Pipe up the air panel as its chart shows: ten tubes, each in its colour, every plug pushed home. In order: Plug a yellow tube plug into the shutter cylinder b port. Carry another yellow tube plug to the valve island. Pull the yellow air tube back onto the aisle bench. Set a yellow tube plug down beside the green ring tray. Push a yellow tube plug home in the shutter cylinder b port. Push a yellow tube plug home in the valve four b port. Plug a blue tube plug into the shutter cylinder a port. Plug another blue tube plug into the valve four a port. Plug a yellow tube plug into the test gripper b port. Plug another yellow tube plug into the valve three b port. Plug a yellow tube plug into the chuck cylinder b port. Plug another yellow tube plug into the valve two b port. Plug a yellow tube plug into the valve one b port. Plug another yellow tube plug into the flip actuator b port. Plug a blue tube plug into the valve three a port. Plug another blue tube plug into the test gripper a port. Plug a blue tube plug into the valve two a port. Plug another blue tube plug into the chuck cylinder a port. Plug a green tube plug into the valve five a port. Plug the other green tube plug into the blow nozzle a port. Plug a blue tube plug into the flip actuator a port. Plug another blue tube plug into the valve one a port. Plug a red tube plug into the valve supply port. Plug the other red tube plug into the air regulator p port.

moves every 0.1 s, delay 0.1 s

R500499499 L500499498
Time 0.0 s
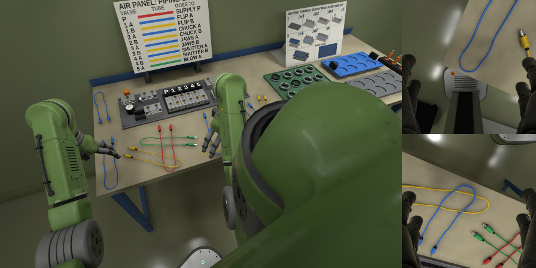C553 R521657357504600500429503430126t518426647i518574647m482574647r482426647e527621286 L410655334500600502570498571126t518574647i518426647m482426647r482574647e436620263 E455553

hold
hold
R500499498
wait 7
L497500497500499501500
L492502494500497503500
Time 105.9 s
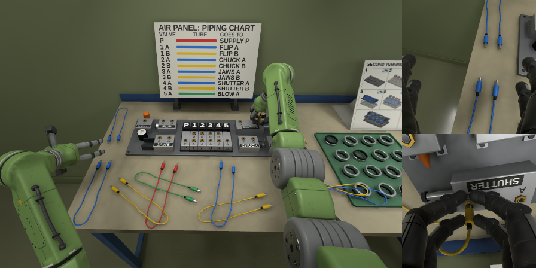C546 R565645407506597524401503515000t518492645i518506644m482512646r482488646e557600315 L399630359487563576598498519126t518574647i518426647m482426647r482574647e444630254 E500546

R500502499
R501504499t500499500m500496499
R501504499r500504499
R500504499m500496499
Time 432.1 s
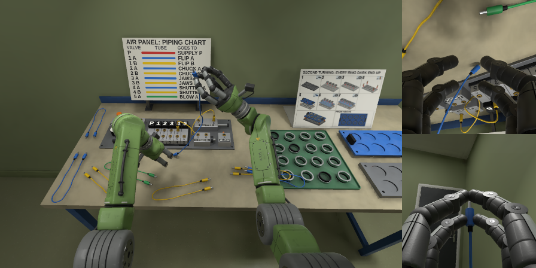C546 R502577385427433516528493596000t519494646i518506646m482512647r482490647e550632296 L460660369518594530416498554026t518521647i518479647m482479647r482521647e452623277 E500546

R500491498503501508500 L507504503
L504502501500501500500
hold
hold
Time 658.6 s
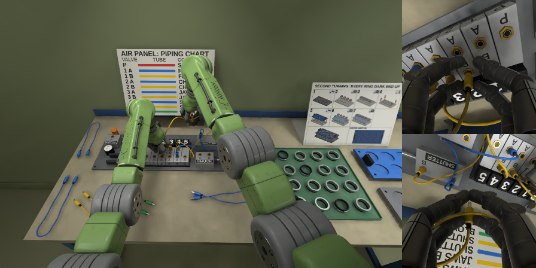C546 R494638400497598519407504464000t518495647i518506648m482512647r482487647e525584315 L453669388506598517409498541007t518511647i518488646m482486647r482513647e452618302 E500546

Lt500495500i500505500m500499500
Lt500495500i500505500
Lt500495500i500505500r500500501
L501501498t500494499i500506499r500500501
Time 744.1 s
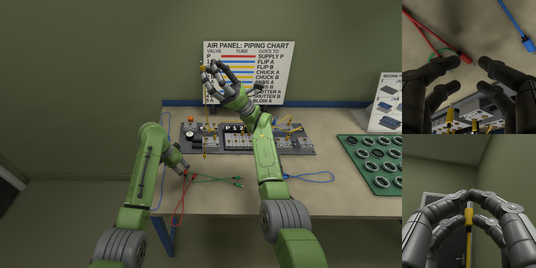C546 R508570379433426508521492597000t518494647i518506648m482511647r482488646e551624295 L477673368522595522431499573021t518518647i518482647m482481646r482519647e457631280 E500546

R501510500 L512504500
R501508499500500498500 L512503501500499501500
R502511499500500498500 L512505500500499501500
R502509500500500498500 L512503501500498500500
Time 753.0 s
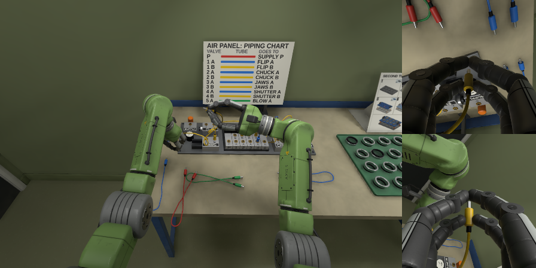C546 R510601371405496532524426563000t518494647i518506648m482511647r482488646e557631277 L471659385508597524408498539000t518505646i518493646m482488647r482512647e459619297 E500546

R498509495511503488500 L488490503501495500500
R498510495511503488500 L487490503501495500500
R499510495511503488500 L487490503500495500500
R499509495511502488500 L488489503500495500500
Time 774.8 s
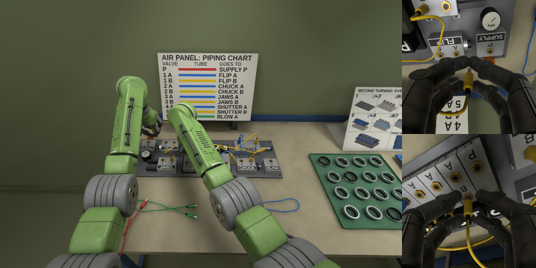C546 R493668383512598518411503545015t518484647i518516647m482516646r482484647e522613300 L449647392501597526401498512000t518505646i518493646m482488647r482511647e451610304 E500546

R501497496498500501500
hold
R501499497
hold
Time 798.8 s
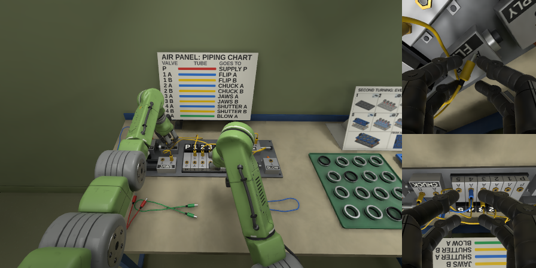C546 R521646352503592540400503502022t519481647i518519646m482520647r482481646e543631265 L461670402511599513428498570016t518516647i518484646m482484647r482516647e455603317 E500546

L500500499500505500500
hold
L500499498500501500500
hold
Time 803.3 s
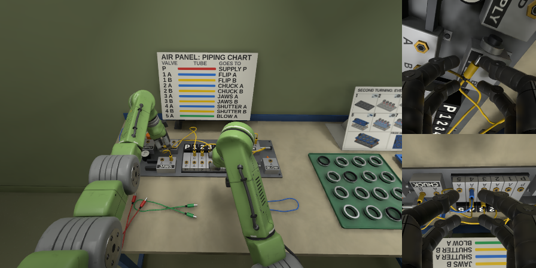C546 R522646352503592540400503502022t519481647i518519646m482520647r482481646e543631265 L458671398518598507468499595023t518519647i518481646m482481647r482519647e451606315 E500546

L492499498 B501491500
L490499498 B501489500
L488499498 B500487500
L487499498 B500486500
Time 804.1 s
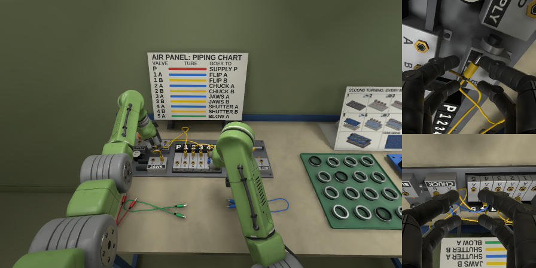C546 R521646352503592540400503502022t519481647i518519646m482520647r482481646e542631265 L447671398518598507468499595023t518519647i518481646m482481647r482519647e445606316 E500546

L484499498 B500483500
L484499497 B501483500
L485499498 B501483500
L485499498 B501484499
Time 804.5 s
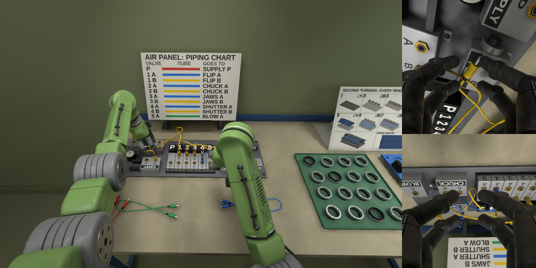C546 R521646352503592540400503502022t519481647i518519646m482520647r482481646e542631265 L440671397518598507468499595023t518519647i518481646m482481647r482519647e441605316 E500546

L485498498 B500485499
L486499497 B500486500
L487499498 B500487500
L488498498 B501488500
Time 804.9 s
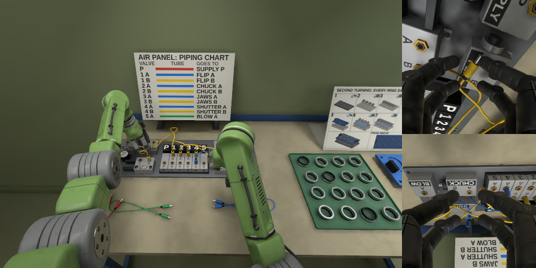C546 R521646352503592540400503502022t519481647i518519646m482520647r482481646e542631265 L434671397518598507468499595023t518519647i518481646m482481647r482519647e438604316 E500546

L490499498 B500489500
L492500498 B500491500
L494499498 B500493500
L495498498 B501495500
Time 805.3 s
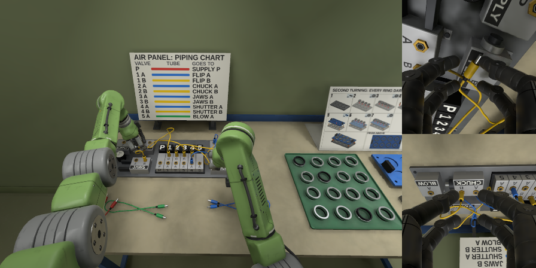C546 R521646352503592540400503502022t519481647i518519646m482520647r482481646e542631265 L430671397518598507468499595023t518519647i518481646m482481647r482519647e436603316 E500546

B500497500
L498499498
hold
hold
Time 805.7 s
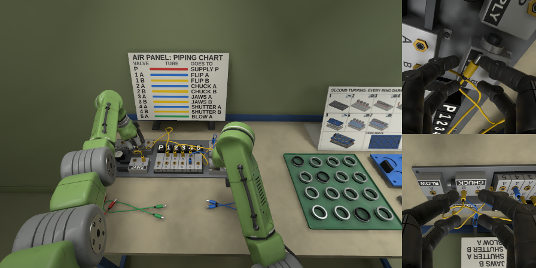C546 R521646352503592540400503502022t519481647i518519646m482520647r482481646e543631265 L428671397518598507468499595023t518519647i518481646m482481647r482519647e436602317 E500546

hold
hold
hold
hold
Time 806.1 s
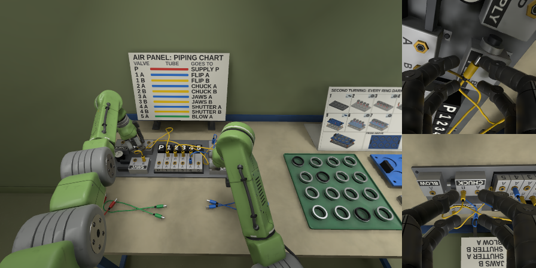C546 R521646352503592540400503502022t519481647i518519646m482520647r482481646e543631265 L428671397518598507468499595023t518519647i518481646m482481647r482519647e436602317 E500546

hold
L501497498500502502500
L501496499499503504500
L501495499498505507500
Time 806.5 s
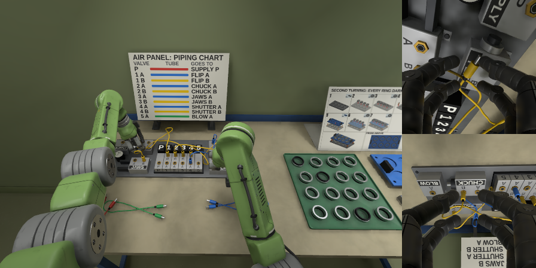C546 R521646352503592540400503502022t519481647i518519646m482520647r482481646e543631265 L429671397516598507469498595023t518519647i518481646m482481647r482519647e436602317 E500546

L501494499498507509500
L502493499498508510500
L502493499498508511500
L502494499498508511500
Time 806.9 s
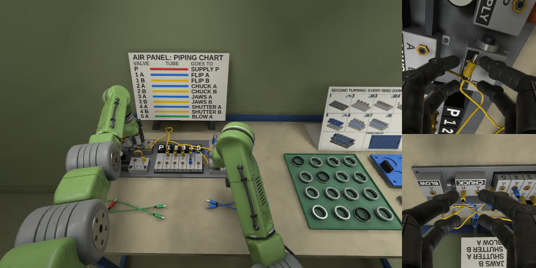C546 R521646352503592540400503502022t519481647i518519646m482520647r482481646e543631265 L428669398505600503479498598023t518519647i518481646m482481647r482519647e439599319 E500546

L502494500498508511500
L502495499499508511500
L502496498499508512500t500499500m500501500r500499500
L501497498500507512500i500501500
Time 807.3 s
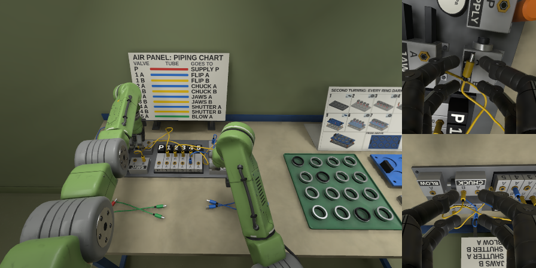C546 R521646352503592540400503502022t519481647i518519646m482520647r482481646e543631265 L429667399489599501491498600023t518519647i518481646m482481647r482519647e444598320 E500546

L501496499500507512500
L501498497500507511500
L501498498501508511500
L501499497501508511500
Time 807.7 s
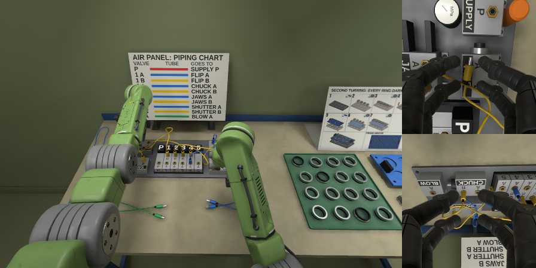C546 R521646352503592540400503502022t519481647i518519646m482520647r482481646e543631265 L429665399473596503502498600021t518518647i518481646m482482647r482518647e449601319 E500546

L501499497501508511500
L500499498501507511500
L500500498501507512500
L501499498502507512500
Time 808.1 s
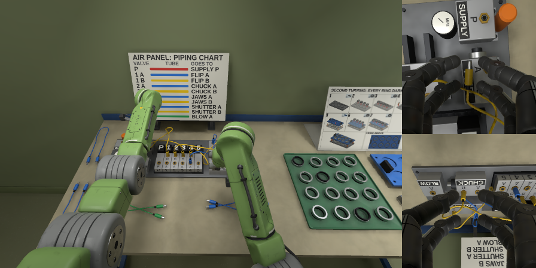C546 R521646352503592540400503502022t519481647i518519646m482520647r482481646e543631265 L429664400459591508513497599021t518518647i518482646m482482647r482518647e454607316 E500546

L502500498502506512500
L502500498502505512500
L503500497502504513500
L502500498503503513500
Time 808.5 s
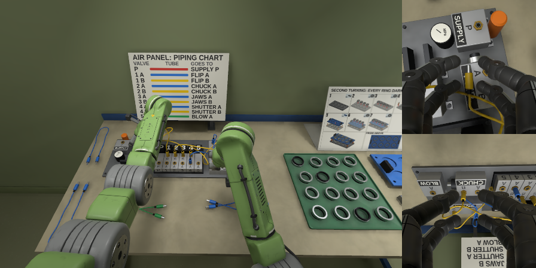C546 R521646352503592540400503502022t519481647i518519646m482520647r482481646e543631265 L429664400445582514522498598021t518518647i518482646m482482647r482518647e458613313 E500546

L503501498503502514500
L503501498503501514500
L503502497503500513500
L503502498504500512500
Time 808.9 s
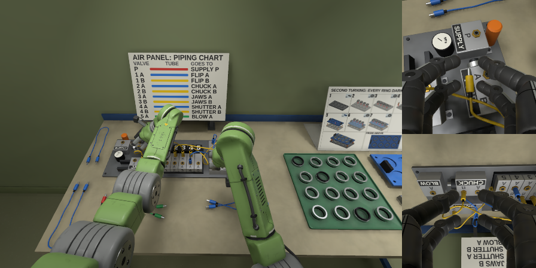C546 R521646352503592540400503502022t519481647i518519646m482520647r482481646e543631265 L431664399430569518525499597021t518518647i518482646m482482647r482518647e462616310 E500546

L503502498503499511500
L502501498503499509500
L501500498502499506500
L500501498501500503500
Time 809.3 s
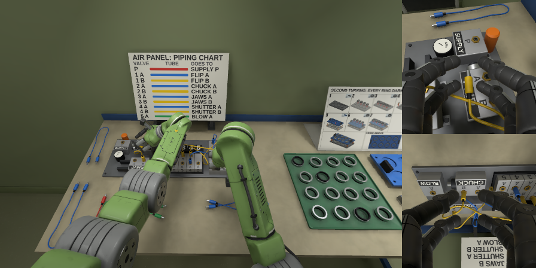C546 R521646352503592540400503502022t519481647i518519646m482520647r482481646e543631265 L432665399421558520524498597021t518518647i518482646m482482647r482518647e466616310 E500546

hold
hold
hold
L500499498
L500500498500499501500
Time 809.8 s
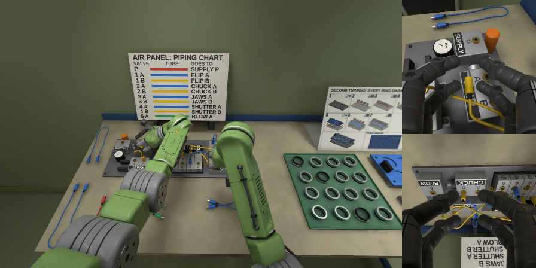C546 R521646352503592540400503502022t519481647i518519646m482520647r482481646e543631265 L432665399420556521524498597021t518518647i518482646m482482647r482518647e467616311 E500546

L501503500500498502500
L502505500501497503500
L502506497501497503500
L501506496500499501500e504476513
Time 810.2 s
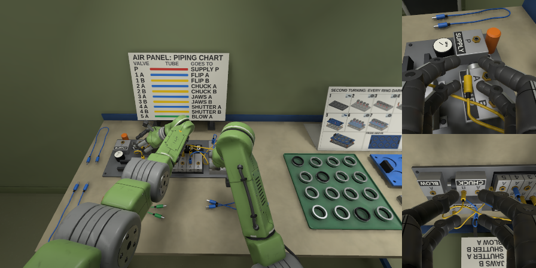C546 R521646352503592540400503502022t519481647i518519646m482520647r482481646e543631265 L432667399418554518521498598021t518518647i518482646m482482647r482518647e468610315 E500546

L500503496
hold
hold
hold
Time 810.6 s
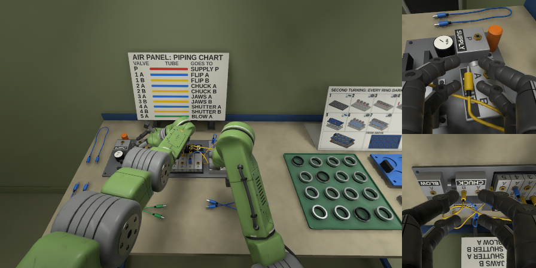C546 R521646352503592540400503502022t519481647i518519646m482520647r482481646e543631265 L432668399417553518520498598021t518518647i518482646m482482647r482518647e469604318 E500546

hold
L498501496t500497500i500502500m500504500r500497500
Lt500495500i500504500m500506500r500494500e499498501
Lt500495500i500505500
Lt500495500i500505500m500506499r500494499
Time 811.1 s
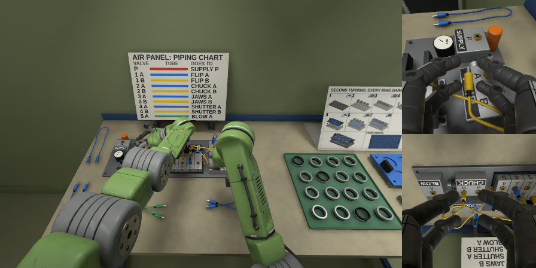C546 R521646352503592540400503502022t519481647i518519646m482520647r482481646e543631265 L432668399417553518520498598017t518516647i518483646m482484647r482517647e469604318 E500546

Lt500495500i500505500m500506499r500494499
Lt500495500i500505500m500506500r500494500
Lt500495500i500505500m500501500r500499500
Lt500495500i500505500
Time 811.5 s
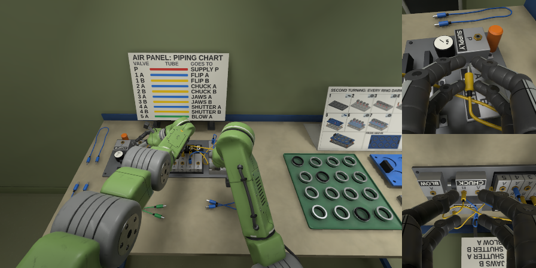C546 R521646352503592540400503502022t519481647i518519646m482520647r482481646e543631265 L432668399417553518520498598004t518509647i518489647m482488647r482514647e469603318 E500546

L498501497t500495500i500505500
Lt500495500i500505500
Lt500494499i500506499
Lt500495499i500508499
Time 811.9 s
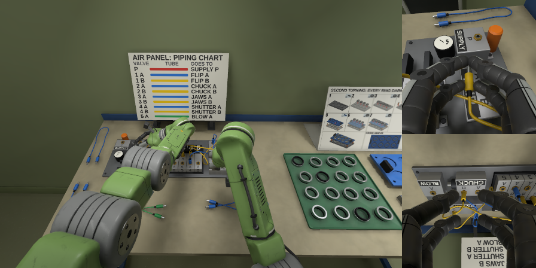C546 R521646352503592540400503502022t519481647i518519646m482520647r482481646e543631265 L432668399417553518520498598000t518505648i518492648m482488647r482514647e469603318 E500546

Lt500495498i500507497m500505498r500496499
Lt500492496i500511495m500510496r500491497
L499499498
L499496499
L499491500e498516493
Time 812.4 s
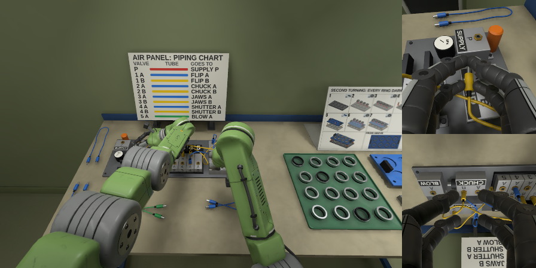C546 R521646352503592540400503502022t519481647i518519646m482520647r482481646e543631265 L432668399417553518520498598000t518504648i518492648m482488647r482512647e469603318 E500546

L499487499500499499500m500509497e496528487
L499487496500498495500
L498486497499496491500
L498487499499495489500
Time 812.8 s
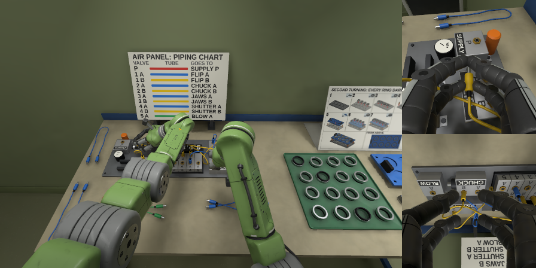C546 R521646352503592540400503502022t519481647i518519646m482520647r482481646e543631265 L432664399419556517519498598000t518504648i518492648m482489647r482512647e467612314 E500546

L498490500499495488500
L498493500499495488500
L498493500499495488500
L497494500499495488500
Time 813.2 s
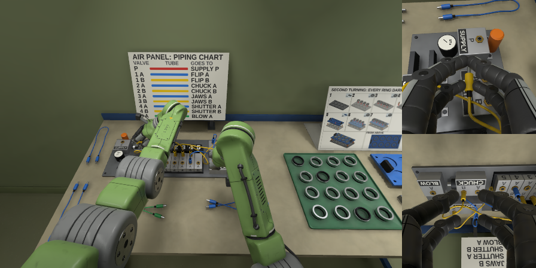C546 R521646352503592540400503502022t519481647i518519646m482520647r482481646e543631265 L431660400428569511512497599000t518504648i518492648m482489647r482512647e464608316 E500546

L498495500499495488500
L498494499499494488500
L498495499499494487500
L498496499500495487500
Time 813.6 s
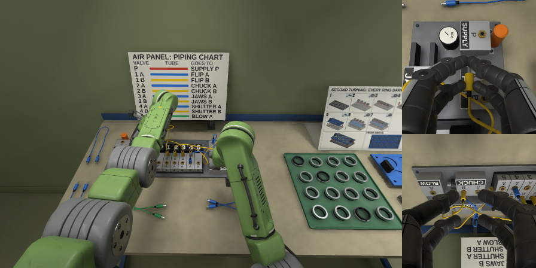C546 R521646352503592540400503502022t519481647i518519646m482520647r482481646e543631265 L430659400440580504504497600000t518504648i518492648m482489647r482512647e460602319 E500546

L498497499500495488500
L498498499500495488500
L498496500500494488500
L499498498501494488500
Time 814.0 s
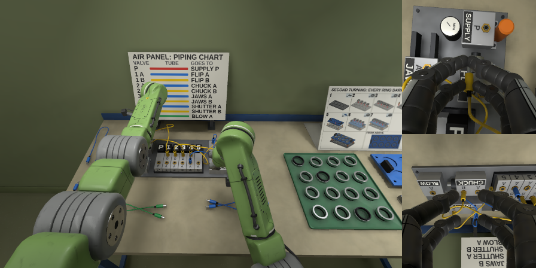C546 R521646352503592540400503502022t519481647i518519646m482520647r482481646e543631265 L429659401457590500495498600000t518504648i518492648m482489647r482512647e454593323 E500546

L500497498502494488500
L499499497502493488500
L499497499502493489500
L500499498501492489500
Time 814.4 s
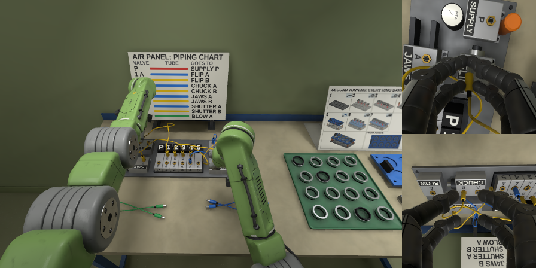C546 R521646352503592540400503502022t519481647i518519646m482520647r482481646e543631265 L429659401471596499486497599000t518504648i518492648m482489647r482512647e450590324 E500546

L501499498502492490500e489489503
L500498498502491490500
L500500497502491490500e489504498
L501498497503491491500e490509498
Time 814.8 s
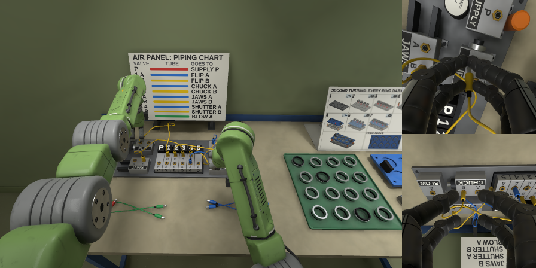C546 R521646352503592540400503502022t519481647i518519646m482520647r482481646e543631265 L429661401486599498474498597000t518504648i518492648m482489647r482512647e446586325 E500546

L501500496503491491500
L502498497503491491500
L502501496503490492500
L502498498504490492500
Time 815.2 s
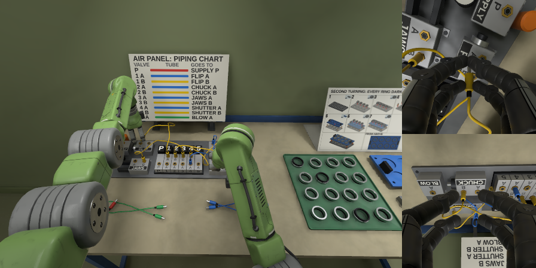C546 R521647352503592540400503502022t519481647i518519646m482520647r482481646e543632264 L429662400499600501461499592000t518504648i518492648m482489647r482512647e442592323 E500546

L502500497503490492500
L502500498504490492500
L502500498504490493500
L502500497505490493500
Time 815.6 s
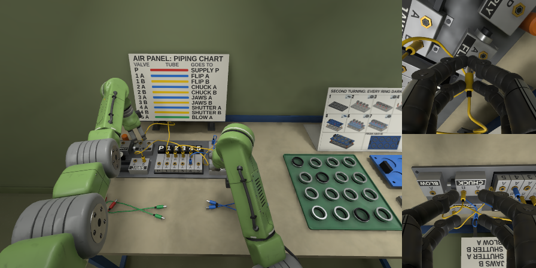C546 R521647352503592540400503502022t519481647i518519646m482520647r482481646e543631264 L430663400510599507448499585000t518504648i518492648m482489647r482512647e439599320 E500546

L503499498505490494500
L504501497506490494500
L504500498506490495500
L503501497506489495500
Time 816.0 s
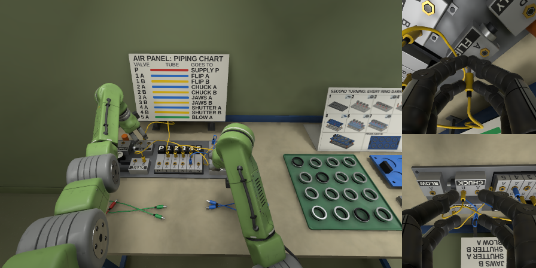C546 R521647352503592540400503502022t519481647i518519646m482520647r482481646e543631265 L431663400517597516436498577000t518504648i518492648m482489647r482512647e438608314 E500546

L503501498507489495500
L503502497507490496500
L503501498507490496500
L503501498507490496500
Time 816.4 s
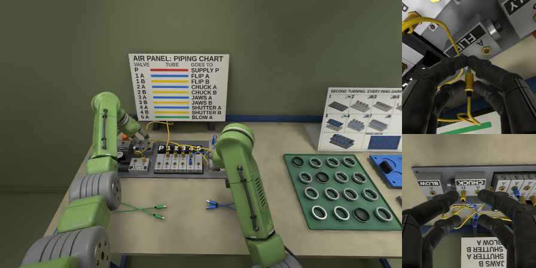C546 R521647352503592540400503502022t519481647i518519646m482520647r482481646e543631265 L432664399520594528425496566000t518504648i518492648m482489647r482512647e438617307 E500546

L504501498507490496500
L504502498507490496500
L504502498508489496500
L504503498508489496500
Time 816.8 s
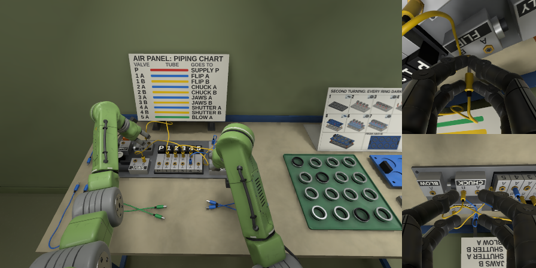C546 R521647352503592540400503502022t519481647i518519646m482520647r482481646e543631265 L433665399520589540416495553000t518504648i518492648m482489647r482512647e439624301 E500546

L504503498507490496500
L503505498506492497500
L503507499504494498500
L502507499
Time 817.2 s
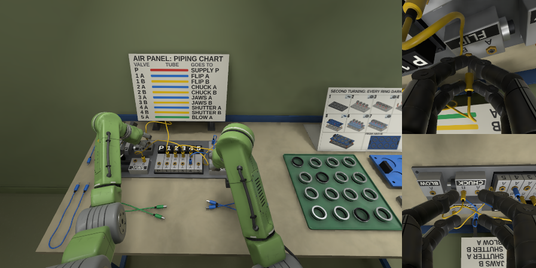C546 R521647352503592540400503502022t519481647i518519646m482520647r482481646e543632265 L435667398518584551409495540000t518504648i518492648m482489647r482512647e441631294 E500546

L501505499501499500500
hold
hold
L500499499
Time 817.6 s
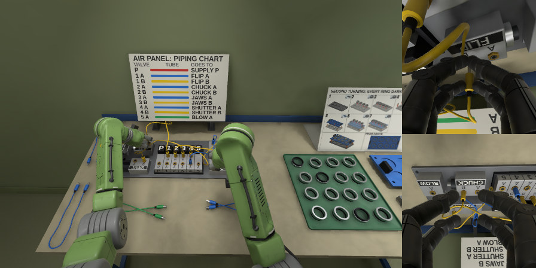C546 R521647352503592540400503502022t519481647i518519646m482520647r482481646e543631265 L435670398517583553407495537000t518504648i518492648m482489647r482512647e442633292 E500546

hold
hold
L502499499
L502500498
L502502498
